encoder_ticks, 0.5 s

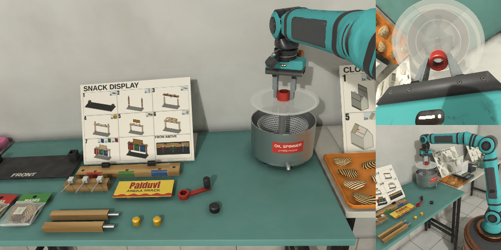R joints 12 9 87 0 84 37, 737 -142 223, 0 0 -100, 75 66 0, 41. Camera -40 381 641, 85 -21 -48, -30 -95 -11
2183,2150,3037,2047,3002,2468,41

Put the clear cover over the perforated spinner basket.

2183,2152,3090,2048,2947,2468,31
